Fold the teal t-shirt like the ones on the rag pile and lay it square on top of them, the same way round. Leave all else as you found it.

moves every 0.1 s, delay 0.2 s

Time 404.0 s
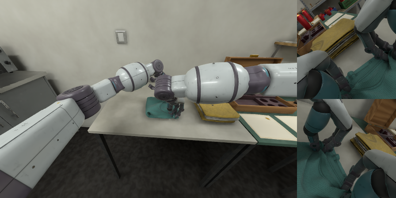C535 R539600365500600501584499554000t523549653i530572654m503561654e620520307 L540601399501600500403501522000t522449651i528429654m505432653e435555333 E503535

hold
R500504501
hold
R500505501
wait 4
R499501501 L499502502
R499497501 L498498502
R498494501 L498494502
R498490501 L498490502t503476490i501521491
R497488501e497488500 L498487501
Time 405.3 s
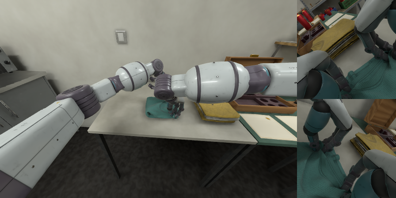C535 R539599365500600500584500554000t523549653i530572654m503561654e620520307 L540600399500600500403500522000t522449651i528429655m505432653e435554333 E503535

R498487500499501500500e495482500 L498486500
R498486500e495481499 L497486500e498495500
R498486500e496482499 L497486501i499522491e498491501
R498488500e497488499 L498489501500499501500
R498488501e498491499 L499487501m501508496
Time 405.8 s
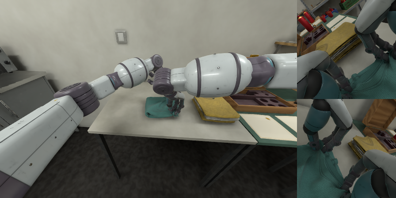C535 R538593365500600499585500553000t524549653i530572653m503560654e618514307 L539594400501600500402500522000t523449651i530429655m505433653e434552333 E503535

R499489501e499494499 L499489500m501508497
R499491500 L499490500t501475489
R499495500 L499495500
hold
hold
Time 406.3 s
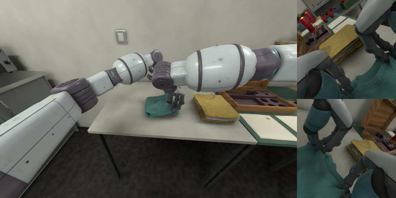C535 R537587365500600499585500553000t524549653i530572653m503560654e617509306 L538588400500600500402500521000t524449651i532430655m506434653e433548333 E503535

hold
L500500500
hold
R499498499 L499497499
R497494499501499500500 L497493498500501499500
R495489499501498500500 L495489498
R494488499500498500500 L493488499499500499500
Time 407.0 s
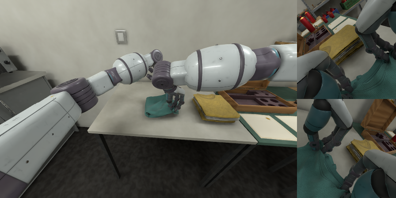C535 R537587365500600499585500553000t524549653i530572653m503560654e617509306 L538588400500600500402500521000t524449651i532430655m506434653e433547333 E503535

R494488500500498500500 L493488500
R495488501500498499500 L493488501500499499500
R495487501500497499500 L493488501500498499500
R494487500500497499500e496488499 L493487500
R494486500500497499500e497490499 L493486500500498499500
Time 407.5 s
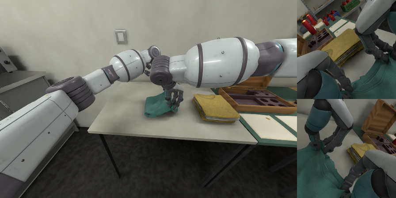C535 R534581365501600500583499556000t524550653i530572654m503560654e616506306 L535582399501600500402501521000t524449651i532430655m506434653e430546333 E503535

R495486500500497499500e497491499 L493485500500498499500
R497485500500497499500e499492498 L493485500500498499500
R497485500500497499500e498491498 L494485500500498499500
R498485500499496498500e498491498 L495485500500497498500
R499484500500496498500e499491497 L495484500500497498500
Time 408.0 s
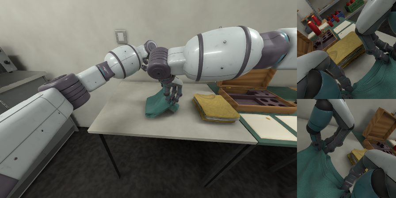C535 R532574365502600500580498560000t524550653i530572654m503560654e614501306 L531575400503600500402503518000t524449651i532430655m506434653e426543332 E503535

R500483500500496498500e501491496 L496483500500497498500
R501483499500497498500e502492496 L497483499500496498500
R503482499500496498500e502488494 L497481498500496498500
R503481498500495498500 L496481497500495497500
R504480497500493497500 L496480496500494497500
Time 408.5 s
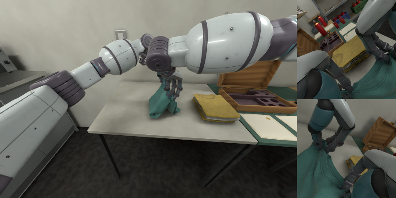C535 R531566365506600500575496566000t524550653i530572654m503560654e614497304 L529566399506600500401506512000t524449651i532429655m506434653e422540332 E503535

R504480496501493497500 L496480494500493496500e481493495
R505479496501492497500 L495480494500492496500e480492495
R505480495501491496500 L495480493501491496500
R506481495500491496500m503491495 L495481492501491496500
R506483495500491496500 L496482491501491496500
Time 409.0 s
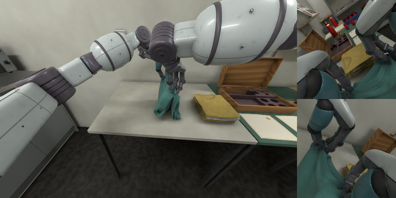C535 R534556363510599502567491574000t524550653i530572654m504560654e617491300 L527556397511599501401511501000t524449651i532429655m506434653e414537330 E503535

R507485495501490497500 L495485491501490496500
R508486494501490497500e515493485 L496486490501490497500
R511487493501489498500e519495482 L498488489500489497500
R514488492501489498500e521497480 L501488486501489497500
R518489491501488498500 L505488484501488497500
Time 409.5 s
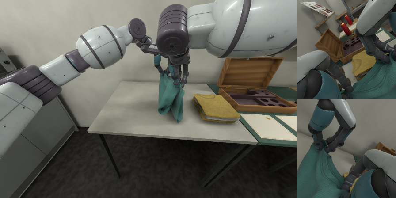C535 R537547361516598506553486584000t525550653i530572654m505560654e622488294 L525548393517598506403518485000t524449651i532430655m506434653e404535326 E503535

R521489489501488498500 L508488482501487498500
R524489489501487499500i499482493e537521474 L511489480501486498500
R528489489502487499500e539529473 L513490478501486498500
R530491489501486499500e539534471 L516490478502486498500
R531491488501486498500e537529466 L518492477501486498500
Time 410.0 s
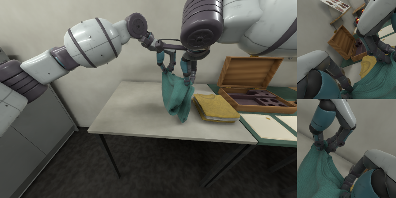C535 R547541356518598511533483593000t525550653i530572654m505559653e636490282 L528542385519598511409522464000t523449651i532430655m506434654e397530323 E503535

R531494489501487499500e536531464 L519492477501486498500
R531494490502487499500e533532463 L519493478501486499500
R531496491502488499500e530528461 L520494479502487499500
R531496492502488499500e525523460 L521497480502487499500
R528497493501489500500e522518460 L520498481501488499500
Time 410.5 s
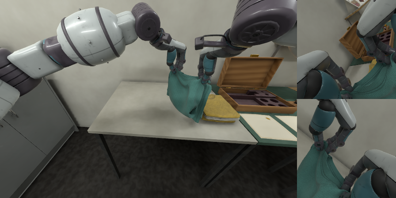C535 R562537351518597518510480597000t526551652i530573654m505559653e654506265 L536538374518597518422526443000t523449651i532430655m506434654e398522323 E503535

R526499494501489500500 L520499483501489499500
R526500496501490500500 L519500485501490499500e523487506
R526501496501490500500 L520501485501490500500e525485506
R526500496501490500500 L521500485501490500500
R526500496501491500500 L521500485502490500500
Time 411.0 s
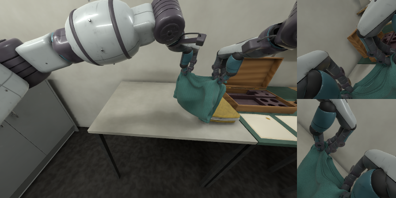C535 R576536348515596524491477597000t526551652i530573654m505558653e665516246 L546537366516596524436529429000t523449651i532430655m506433654e407516326 E503535

R526500497501491500500 L521501486502491500500
R525501497501491500500 L521501486501491500500
R525501497501492500500 L522501487501491500500
R525502497501492500500 L523501487501491500500e533488504
R525501497501492500500 L523501488501492500500e534486502
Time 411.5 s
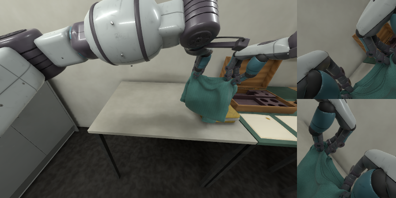C535 R589536346512595528475476594000t526551652i530573654m505558653e670524230 L557537358512595528449531420000t523449651i532430655m506433654e421511329 E503535

R525501498501492501500 L522501488501492500500e534490502
R524502498501493501500 L521503489501493501500e533494502
R523501499501493500500 L522501490501493500500e533493501
R522503498501494500500 L522502491501493500500e532493500
R522503499501494500500 L522503490501494500500e532494499
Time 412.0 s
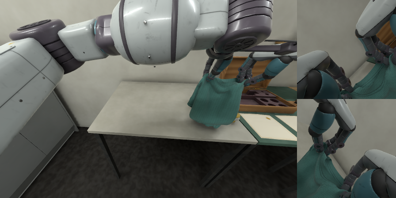C535 R602536345507595531462474589000t527552652i530573654m505558653e672529217 L568537352508595531461532414000t522449651i532430655m506433654e438506331 E503535

R522504499500494500500 L521503492501494500500
R522502500500494500500 L521503493501494500500
R520502499501495500500 L520503493501495500500
R519503499501496500500 L519503493501495501500
R519503499500496500500 L518503494501495500500e526496496
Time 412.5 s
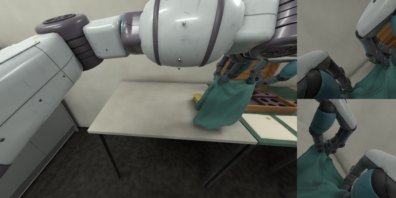C535 R612538344505594533453473584000t527552652i530573654m505557653e673532210 L577538348505594533470533410000t522449651i532430655m506433654e454504330 E503535

R518503500500496500500 L518503494501496500500e524490494
R513503500500496500500 L514503496500497500500e517488494
R507501500 Le508491496
hold
hold
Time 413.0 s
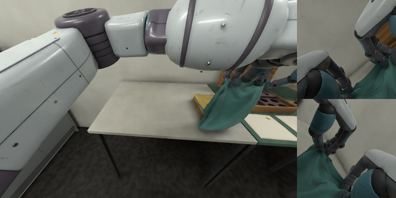C535 R622540344502594534447472580000t527552652i530573654m505557653e672534205 L587540345502594534478534409000t522449651i532430655m506433654e467501328 E503535

hold
hold
hold
hold
hold
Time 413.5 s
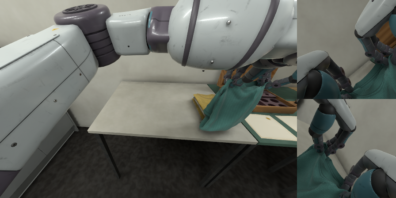C535 R622539344502594534446472580000t527552652i530573654m505557653e673534205 L588540345502594534478534408000t522449651i532430655m506433654e467500327 E503535

hold
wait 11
R497495500 L498494500e498487496
R494489501501501500500 L495488501e494482495
R492484501 L493482501
R491483500500501500500 L492484501500501500500
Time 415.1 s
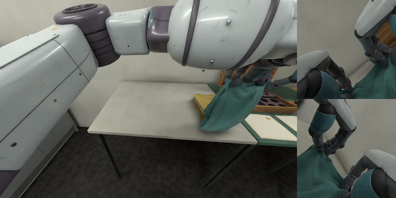C535 R622539344502594534446472580000t527552652i530573654m505557653e673533205 L587540345502594534478534408000t522449651i532430655m506433654e467498327 E503535

R491483501 L491483503500502500500
R491483501500501500500 L491483504500502500500
R491482501500502500500 L490482504500502500500
R489481501500502499500 L489481503500502500500
R488481501500502499500 L488480504500503500500e483491498
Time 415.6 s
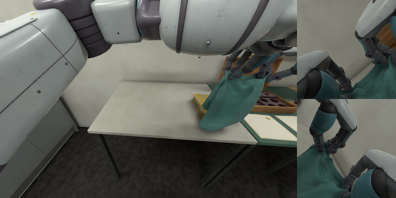C535 R618531345502594534448472580000t527552652i530573654m505557653e673531210 L583531346503594534476534409000t522449651i532430655m506433654e461493326 E503535

R487481502500502499500 L487481505500503500500
R487481502500503500500 L487481506500503500500
R487481502500503500500 L486481506500503500500
R485481502500503500500 L486481506500504500500
R484482503500503499500 L485481507500504500500
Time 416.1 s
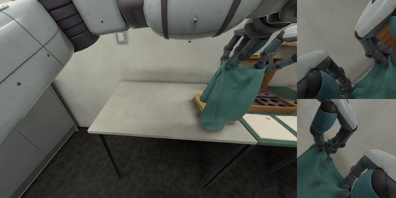C535 R612521345504594534451472583000t527552652i530573654m505557653e672528216 L577522349504594534472534410000t522449651i532430655m506433654e453490325 E503535

R483482503500503499500 L484482508500504500500e479496498
R483482503500503500500 L483482509500504500500e477494497
R482482503500504500500 L482482509500505500500
R480482504499505500500 L481481510499506500500
R478482505499506499500 L479483512499506500500
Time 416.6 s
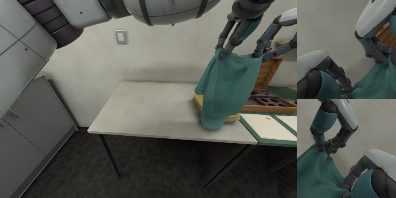C535 R604512346506594534455472585000t527552652i530573654m505557653e671523225 L570512352506594534466534412000t522449651i532430655m506433654e443488325 E503535

R476482506499506499500e492488530 L477483514499507500500
R475482506499506500500 L477483515499507500500
R474483507498506500500 L477482515498507500500
R474483507498507500500 L477483516498508500500e473505497
R474485507499507500500 L477484516498509500500e476505497
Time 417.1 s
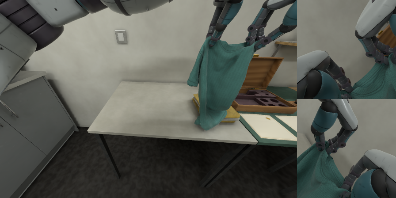C535 R593503349510594531464474590000t527552652i530573654m505557653e667517239 L560503358509594532456533416000t522449651i532430655m506433654e430489324 E503535

R475486507499507500500e485485532 L477486517499508500500e477507497
R476487507498507500500e483489535 L479487517498508500500e481507498
R478489508498507500500 L481489517498508501500
R479490508498507500500 L482490517498508501500
R481491507498507500500 L485492515499507501500
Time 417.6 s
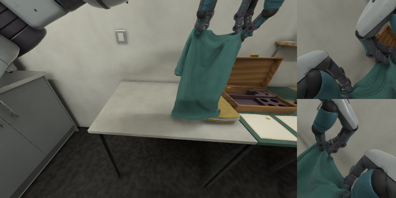C535 R580495352513595527475477594000t527552652i530573654m505557653e660509255 L549496366513595527444530423000t523449651i532430655m506433654e418493323 E503535

R482492507498506500500 L486492514499507500500
R483494507499505500500 L487494514498507501500
R484495507499505500500 L488494514498507501500
R485494507498505501500 L490494513498506501500
R486494507498505501500 L491495513499506501500
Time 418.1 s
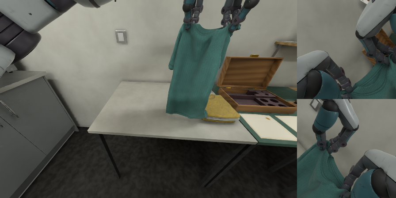C535 R570491356515596522486480597000t526552652i530573654m505557653e652502267 L541492374514596523434526430000t523449651i532430655m506433654e413496323 E503535

R487495506498504501500 L491495512499506501500
R487496506499504501500 L492496512499506501500
R488496506499504501500e488489510 L492496512498506501500
R489496507499504501500e488489509 L494497512498506501500
R491497507498504501500 L494497511499505501500e504498501
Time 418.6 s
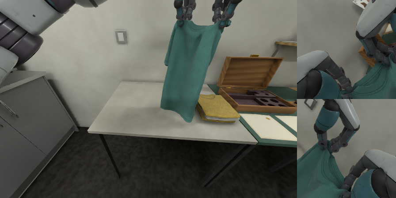C535 R563489359515597518494483598000t526552652i530573654m505557653e645497274 L536489380515597518426523437000t523449651i532430655m506433654e413499324 E503535

R491498506498504501500 L495498511499505502500
R492498506499503501500 L495497510499504502500
R492498505499503501500 L496499510499504501500
R493499505499503501500 L496499509499504501500
R494499505499502501500 L497500508499504501500
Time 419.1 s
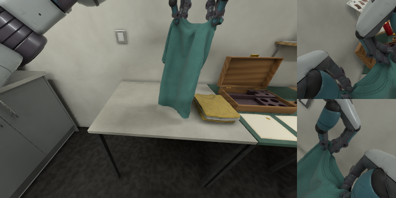C535 R558487362514598514501486599000t526552652i530573654m505557653e640493279 L533488386514598514420519444000t523449651i532430655m506434654e416499324 E503535

R496500503 L498500505
hold
R500500499500501500500
hold
R500500500
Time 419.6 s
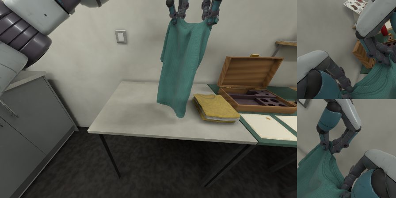C535 R556487364513598512504487599000t526552652i530573654m505557653e637491281 L532488389513598512417518447000t523449651i532430655m506434654e417499325 E503535

L500500500
hold
hold
hold
hold
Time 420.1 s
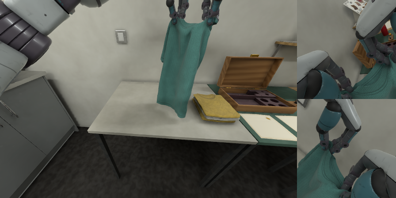C535 R556487364513598512505487599000t526552652i530573654m505557653e637491282 L532488389513598512417518447000t523449651i532430655m506434654e417499325 E503535

hold
hold
hold
hold
hold
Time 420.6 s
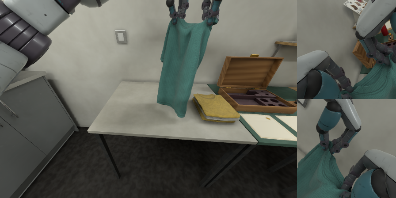C535 R556487364513598512505487599000t526552652i530573654m505557653e637491282 L532488389513598512417518447000t523449651i532430655m506434654e417499325 E503535

hold
hold
hold
hold
hold
hold
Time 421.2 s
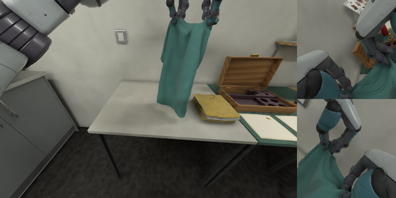C535 R556487364513598512505487599000t526552652i530573654m505557653e637491282 L532488389513598512417518447000t523449651i532430655m506434654e417499325 E503535

R501499499499501500500 L504500502499503501500
R503499499498503501500 L507500504499505501500
R505500499498504501500 L511501505500506500500
R505501499498505501500 L512501505500507500500
R504500499498505501500 L513500505500508500500
R504499499498506502500 L512499506500508499500
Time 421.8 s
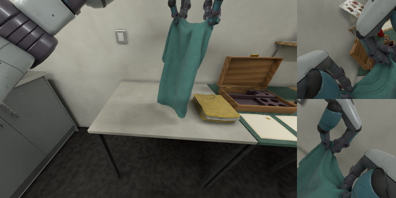C535 R557487363512599509509490599000t526552652i530573654m505558653e637491282 L535488390514598511413517453000t523449651i532430655m506434654e421500326 E503535

R505500499498506502500 L514500506500508499500
R505500498498506502500 L515501506500509499500
R505500499498506502500 L517500505500509500500
R505500499499507502500 L516500506501509500500
R504500500499507502500 L517500505501509499500e522497502
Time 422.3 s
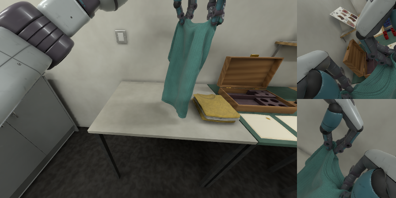C535 R559487362510599505519493598000t526552652i530573654m505558653e636490282 L542488393516598508407518467000t523449651i532430655m506434653e431501328 E503535

R504500499499507502500 L517501505500510499500
R505500500498507502500e499496499 L516500506500510499500
R505500500499507502500 L517500505500509500500
R505500501499506502500 L517500505500509500500
R504501500499506502500 L517501504500509500500
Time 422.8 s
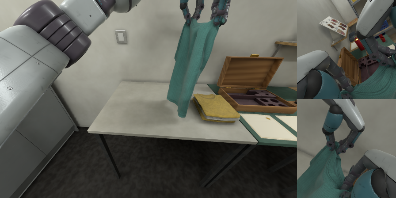C535 R561487362506600501531497595000t526552652i530573654m505558653e636490282 L551488396519598505403519483000t523449651i532430655m506434653e443501329 E503535

R504500501499506502500 L516500504500509499500
R503500501500506502500 L515500503500508500500
R503500501500505502500 L514500503500507500500
R503500500500505502500 L514500502500507500500e530487493
R503500500500505502500 L513500503500507500500e528486490
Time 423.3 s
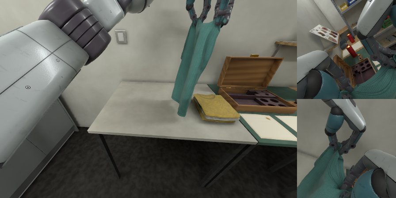C535 R563487363503600500541499591000t526552652i530573654m505558653e636489282 L559488397519598502402520498000t523449651i532430655m506434653e458498328 E503535

R502500501500504501500 L511500502500505500500e525486491
R501500501500502501500 L506499501501503500500
hold
L499499501
L500500500500500500500
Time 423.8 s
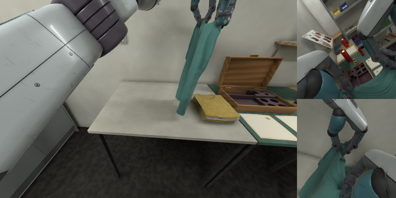C535 R564488363500600500546500589000t526552652i530573654m505558653e635489282 L564488398520598500402520506000t524449651i532430655m506434653e471493324 E503535

hold
hold
hold
hold
hold
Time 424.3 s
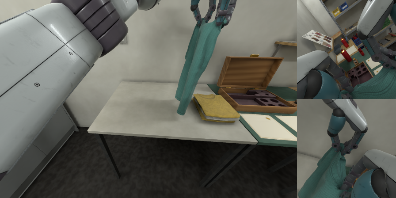C535 R564488363500600500546500589000t526552652i530573654m505558653e635489282 L564488398520598500402520506000t524449651i532430655m506434653e471493324 E503535

hold
hold
hold
hold
hold
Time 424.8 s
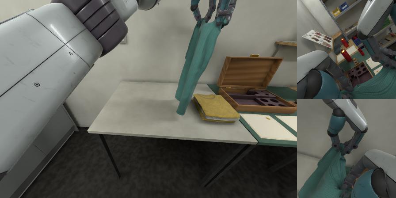C535 R564488363500600500546500589000t526552652i530573654m505558653e635489282 L564488398520598500402520506000t524449651i532430655m506434653e471493324 E503535

hold
hold
hold
hold
hold
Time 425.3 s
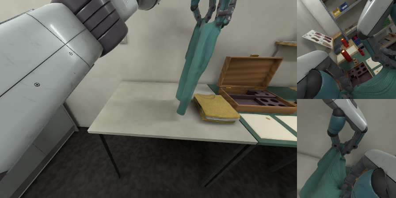C535 R564488363500600500546500589000t526552652i530573654m505558653e635489282 L564488398520598500402520506000t524449651i532430655m506434653e471493324 E503535

hold
hold
hold
hold
hold
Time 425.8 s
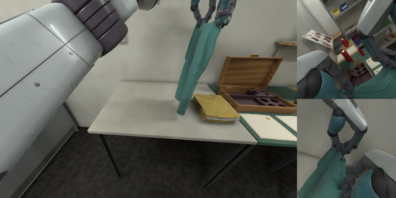C535 R564488363500600500546500589000t526552652i530573654m505558653e635489282 L564488398520598500402520506000t524449651i532430655m506434653e471493324 E503535

hold
hold
R498501499 L497501500499500499500
R495503499500501500500 L494503500499500498500e486505505
R493505500 L492505501499500498500e481506505
R491505501 L491506501499500498500e481505505
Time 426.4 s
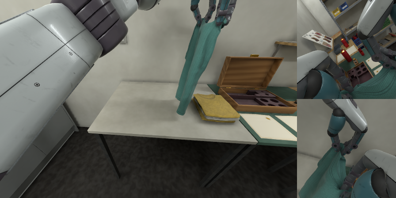C535 R564488363500600500546500589000t526552652i530573654m505558653e635489282 L564488398520598500402520506000t524449651i532430655m506434653e470493324 E503535

R490505500 L491506501499500498500
R490507500 L491507501500500498500
R489508500 L490507501500500498500
R489508500 L489508500
R487509500e496498503 L487510501499500498500
